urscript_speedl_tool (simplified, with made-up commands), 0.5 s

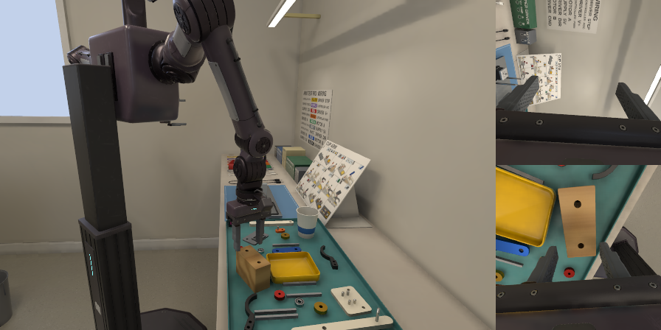R 8 391 656, 0 100 0, -85 0 -52, 59. L -334 108 1446, 100 0 4, 0 -100 0, 110. Base. Camera 1349, 0 26 97, 100 -2 0

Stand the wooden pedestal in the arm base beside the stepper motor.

right: speedl(in_tool([0.053, 0.008, 0.003, 0.00, 0.00, 0.02]), a=5)
right: rq_move(119)
left: speedl(in_tool([0.000, 0.000, -0.001, 0.00, 0.00, 0.00]), a=5)
left: rq_move(0)
set_base([0.000, 0.000, 0.000])
